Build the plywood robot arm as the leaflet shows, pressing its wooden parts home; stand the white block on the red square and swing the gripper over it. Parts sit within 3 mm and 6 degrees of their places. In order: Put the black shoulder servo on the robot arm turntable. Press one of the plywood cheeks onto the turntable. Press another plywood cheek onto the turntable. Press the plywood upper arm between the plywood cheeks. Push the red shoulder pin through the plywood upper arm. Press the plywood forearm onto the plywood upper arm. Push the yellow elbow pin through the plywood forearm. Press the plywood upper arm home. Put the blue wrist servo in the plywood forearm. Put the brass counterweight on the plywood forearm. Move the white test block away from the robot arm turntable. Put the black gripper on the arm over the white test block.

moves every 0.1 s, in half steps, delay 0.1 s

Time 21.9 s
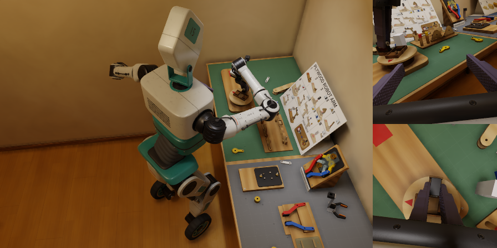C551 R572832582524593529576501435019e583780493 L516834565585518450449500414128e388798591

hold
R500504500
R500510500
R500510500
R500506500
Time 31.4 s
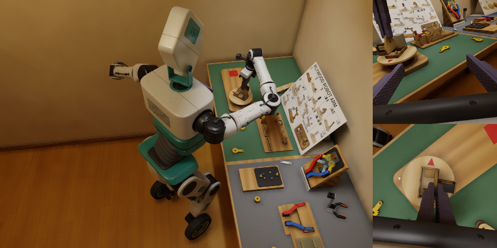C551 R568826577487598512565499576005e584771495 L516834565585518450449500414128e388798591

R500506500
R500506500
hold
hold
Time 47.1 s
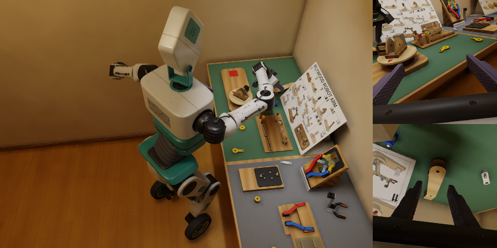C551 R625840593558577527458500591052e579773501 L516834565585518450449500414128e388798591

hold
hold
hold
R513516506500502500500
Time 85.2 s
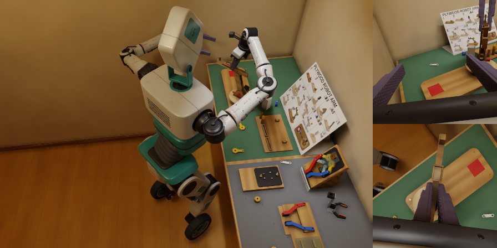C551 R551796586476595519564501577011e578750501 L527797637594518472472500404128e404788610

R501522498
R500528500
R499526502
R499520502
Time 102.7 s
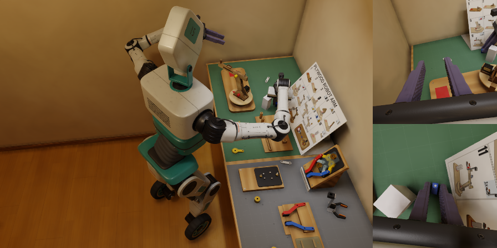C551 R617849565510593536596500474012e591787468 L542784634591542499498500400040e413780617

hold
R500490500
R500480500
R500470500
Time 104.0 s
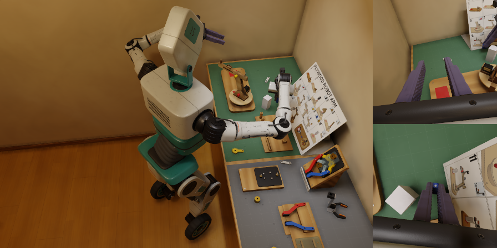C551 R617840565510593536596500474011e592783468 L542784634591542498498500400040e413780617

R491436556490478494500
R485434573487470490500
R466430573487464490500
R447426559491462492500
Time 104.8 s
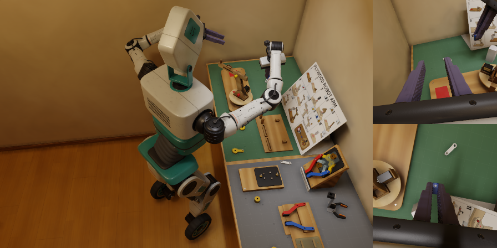C551 R601811586504596527598491519011e583764496 L542784634591542499498500400040e413780617

R406436496498466503500
R403440501499464506500
R399444508502462508500
R396448513503462511500
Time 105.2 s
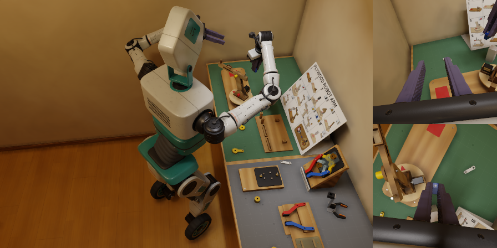C551 R580797586495596527589492544011e582758498 L542784634591542498498500400040e413780617

R392456518503462511500
R395466522504464512500
R410484517504468512500
R432504512504476509500
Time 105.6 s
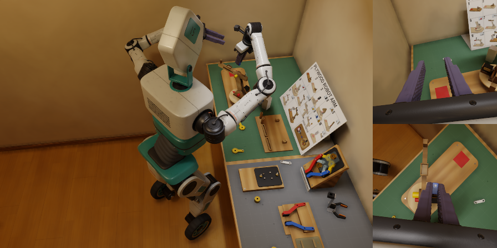C551 R556787590480595525574498568011e576754505 L542784634591542499498500400040e413780617

R463520507503486507500
R487524502
R500518500
R503512499
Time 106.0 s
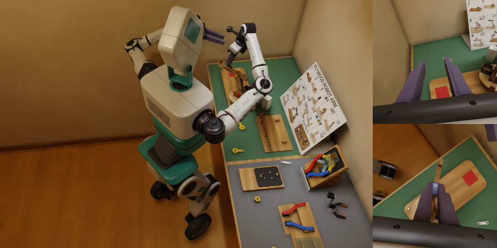C551 R546790591472593524565499576011e574757507 L542784634591542498498500400040e413780617

R500506500
hold
hold
R501498503500506500500
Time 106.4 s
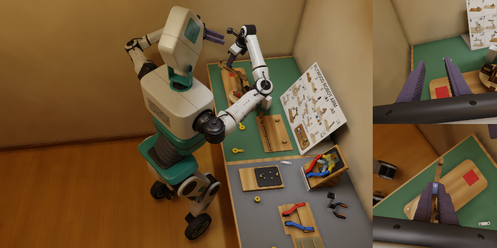C551 R547791591472593524565500576011e575758507 L542784634591542499498500400040e413780617

R504498505500510500500
R504500505500510500500
R502502504
hold
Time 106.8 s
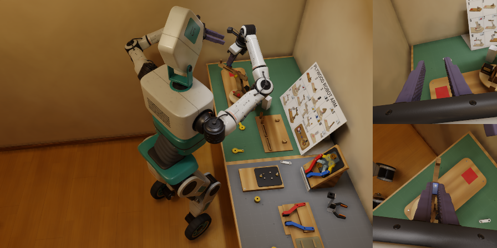C551 R547791592474593526569500572011e575758506 L542784634591542499498500400040e413780617

hold
hold
R499504497499502502500
R499508497498502503500
R501508498
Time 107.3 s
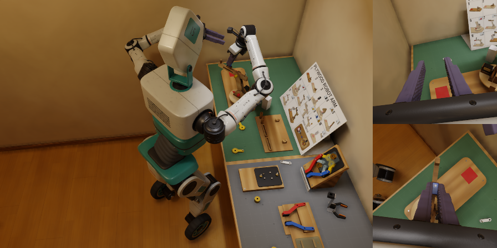C551 R547792592474593526570500571011e575759506 L542784634591542499498500400040e413780617

R500506500
R500506500
R500508500
hold
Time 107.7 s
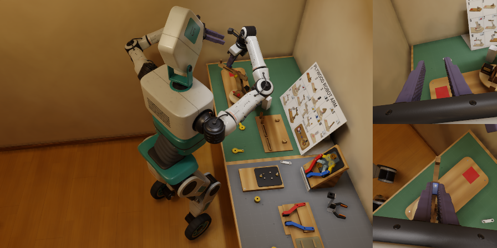C551 R547793592473593525570501571011e575760506 L542784634591542499498500400040e413780617

hold
hold
R500504500
R500508500
hold
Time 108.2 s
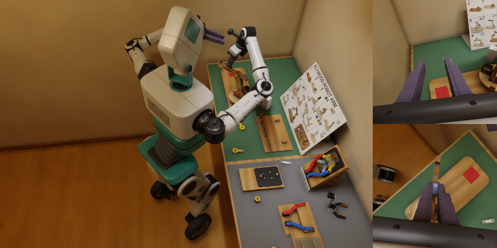C551 R547794592473593525570501571011e575760506 L542784634591542499498500400040e413780617

hold
R500502500500500500515
hold
hold
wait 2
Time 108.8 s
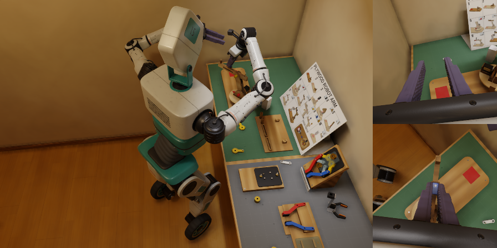C551 R547795592473593526570501571011e576761506 L542784634591542499498500400040e413780617

hold
R501498498 L500502504498500499500
R505484496 L497518524497498493500
R509466489 L489534545493496489500
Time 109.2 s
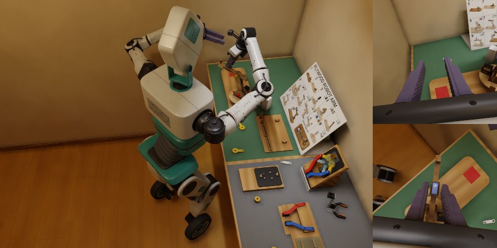C551 R547795592473593525570501571026e576761506 L542784635591542498498500400040e412780617

R513444475 L475542560492492483500
R514432462500500500521 L462542566492490479500
R502452447 L449524548495490481500
R489484442 L445504525498490485500
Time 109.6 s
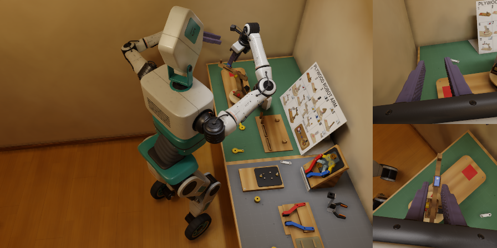C551 R550784586473593526570501571026e578755503 L537792647595530501503494400040e406782613

R490500459 L461494506e457452483
R495502481 L479498499499496497500e479462492
R498502492e502508497 L486500500e485472493
R498502492 L485498498500498500500e484480492
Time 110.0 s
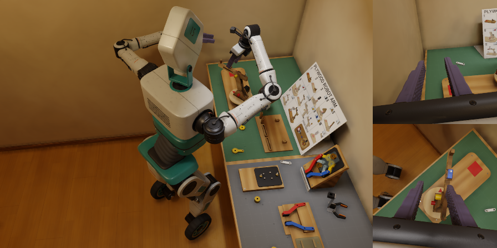C551 R548782578473593526570501571047e582756497 L528792650597523506508493401040e397774609

R496500491 L486494496501498498500e486488492
L482494491499498497500
L470492491500496496500
L448494496503490495500
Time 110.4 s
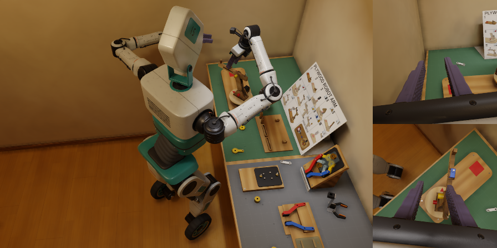C551 R548781576473593526570501571047e583757496 L525791649597522508509493401040e394772607

L426492499504484493500
L418502503508480495500
L427514511510480499500
L448518512506482501500
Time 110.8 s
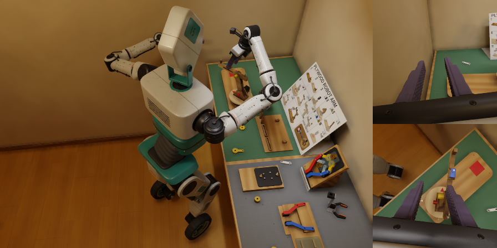C551 R548782576473593525570501571047e583757496 L510791649596518520521496402040e383786593

L467514508504488500500
L483508504
hold
hold
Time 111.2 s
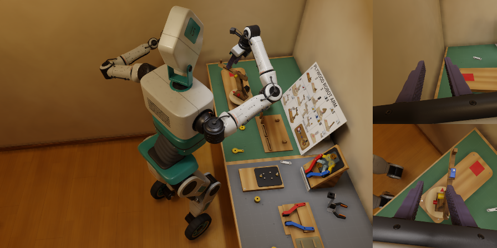C551 R548782576473593525570501571047e583757496 L502794650594517529530500405040e379790585

hold
B498500498
B489500488
B475501471
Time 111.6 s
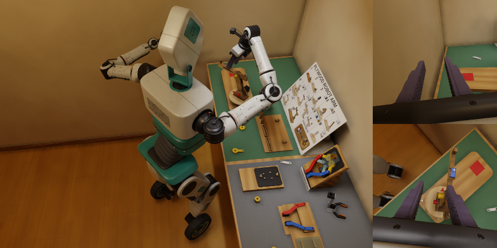C551 R548782575473593525571501571047e583757496 L502794650594517528529500404040e379790585

R499498494 B461502455
L500496496 B451502444
R499498497500502500500 B448502441
B452502445
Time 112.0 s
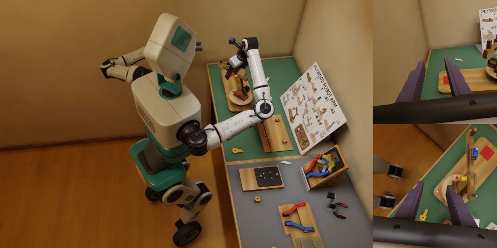C551 R544782552477593529580501560047e570757472 L511794633597517514515500401040e379790587

B462502456
B477501473
R502504504 L501504503 B493501490
R502504504 L500504504
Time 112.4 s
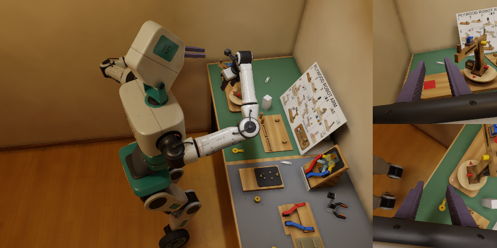C551 R539781534481593532587501550047e552757449 L514793618599517503503500400040e379790588

hold
hold
R498498499
hold
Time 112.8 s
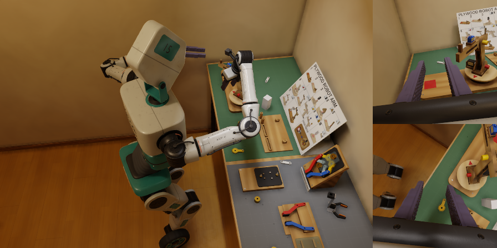C551 R539782536480593532587501550047e553757449 L514794620598517503504500400040e379790588

hold
hold
R511504471499506497500
R522510441499512497500
R530514413498516496500e519502408
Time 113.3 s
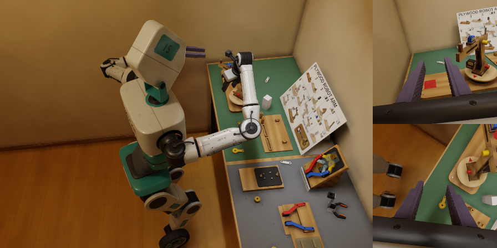C551 R541782531483593532588500547047e553757447 L514794620598517503503500400040e379790588

R531516397496520495500e515498392
R526516389496522495500e508510385
R521520386496522495500
R515522385496522495500
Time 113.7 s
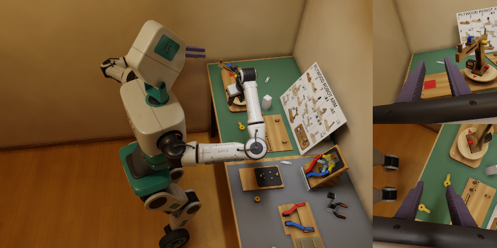C551 R547786509492594533595497532047e556759424 L514794620598517503503500400040e379790588

R511522384496524495500
R511524384495526497500
R511526384495526497500
R511530387497530498500
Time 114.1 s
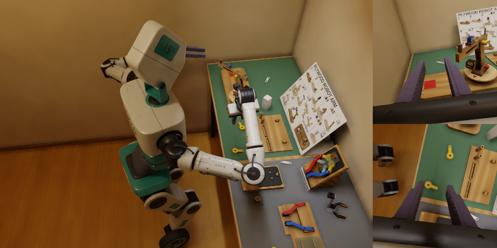C551 R550791483502595531599494514047e552763399 L514794620598517503503500400040e379791588

R511534387497532498500
R517538388497534501500
R521540391500534500500
R521544393500534500500
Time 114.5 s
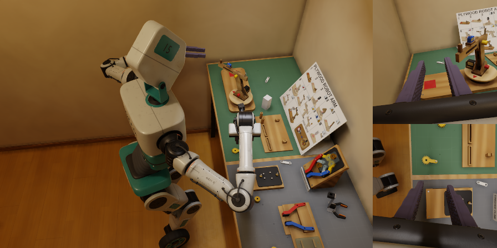C551 R554799458510595529599493489047e538766374 L514794620598517503503500400040e379791588

R520548395502536501500
R518554398504536500500
R516558402507532500500
R515562403510530499500
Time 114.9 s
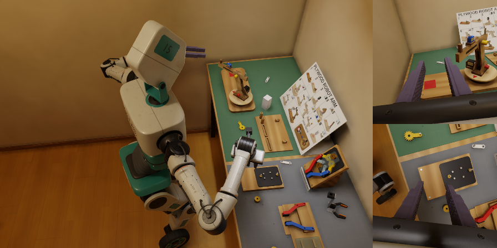C551 R558811435518594528593494463047e511762354 L514794620598517503503500400040e379791588

R515568408513530498500e387464477
R515574415513530498500
R514578424514526497500
R511572444511518497500
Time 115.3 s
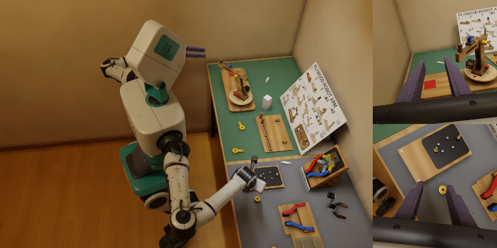C551 R561827416525591533582498443047e487754349 L514794620598517503503500400040e379790588

R511562467507514497500
R510544487
R507526500500502500500
R505510503
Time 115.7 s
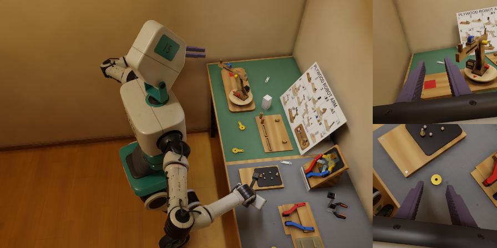C551 R563839410529589535577500436047e484752348 L514794620598517503504500400040e379790588

R502502501
hold
hold
R507520507
R513538513
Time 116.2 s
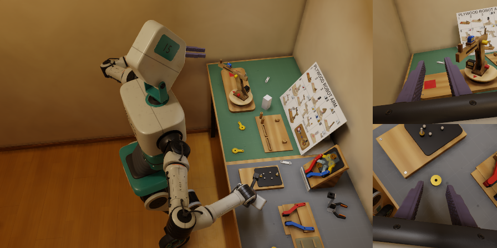C551 R564839410529589535577500436047e485752349 L514794620598517503503500400040e379790588

R516544517
R514540516
R510530511
R506518506
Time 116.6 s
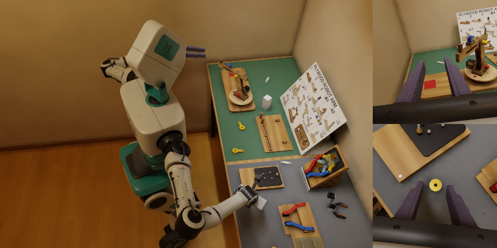C551 R567848413529589535577500436047e493755349 L514794620598517503504500400040e379790588

hold
hold
R500500500
R502500501500500500460
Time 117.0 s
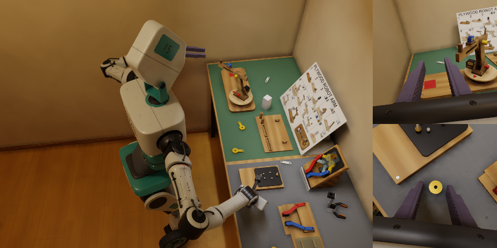C551 R568851414529589535577500436047e495756350 L514794620598517503503500400040e379790588

R500500500500500500460
R500500500500500500460
hold
R500500500500500500460
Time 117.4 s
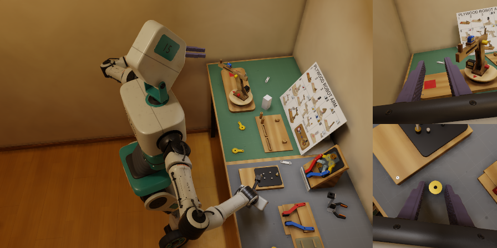C551 R568851414529589535577500436030e495756350 L514794620598517503503500400040e379790588

hold
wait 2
R500494500
R500486500e489506498
R500474500e483504497
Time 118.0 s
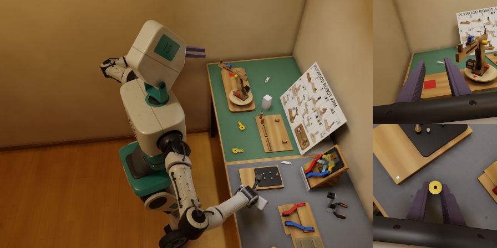C551 R568850414529589535577500436025e495756350 L514794620598517504504500400040e379790588

R500466500e485496498
R500466500
R499476502
R500484500
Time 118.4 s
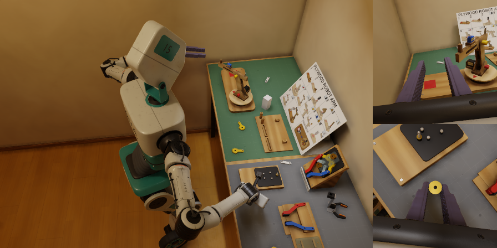C551 R568843414529589535577500436025e492756349 L514794620598517503503500400040e379790588

hold
hold
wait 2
R506480520499496502500
R515462544498492503500
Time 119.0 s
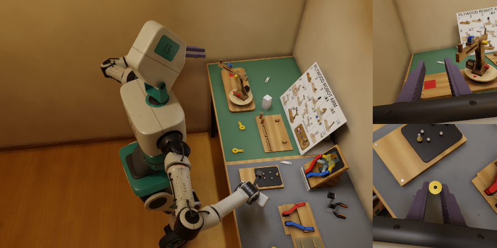C551 R568842414529589535577500436025e491755349 L514794620598517503504500400040e379791588

R519458573495488504500
R520462597495484504500
R517464609495482504500
R516466611495484504500
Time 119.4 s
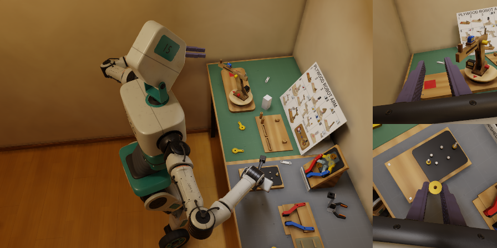C551 R571834429523591534582500443025e505761352 L514794620598517504504500400040e379790588

R514466610494486501500
R514466610496486500500e601530569
R511462611497486501500e596514581
R511460611498488499500
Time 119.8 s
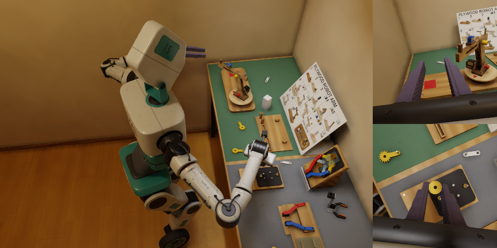C551 R574826453517593533588500453025e528769365 L514794620598517504504500400040e379790588

R510460610499490497500
R507458610499492497500
R505458609501492498500
R503458610501492498500
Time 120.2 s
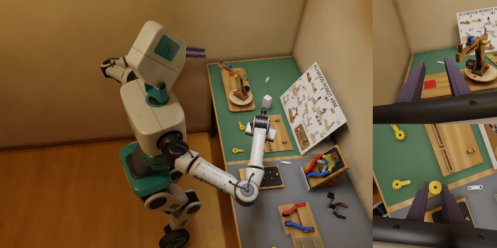C551 R576817478515593532592499460025e546770386 L514794620598517504504500400040e379790588

R501456609502494497500
R501454609502494497500
R498454609504494498500
R496454608507494497500
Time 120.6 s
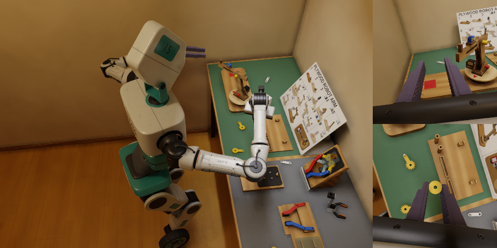C551 R577807502514593533594498465025e555766409 L514794620598517504504500400040e379790588

R496454608507494497500
R494452609507494497500
R493454611506496499500
R492454608506496499500
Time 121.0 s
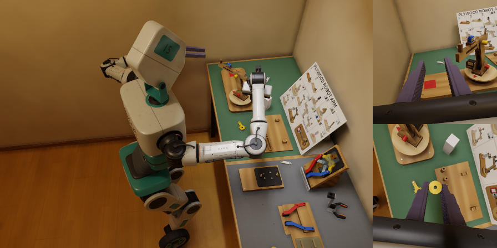C551 R575797527514592537595498470025e556760432 L514794620598517504504500400040e379790588

R489454609507494497500
R485454611508494498500
R481460611508496498500
R478470608508496498500
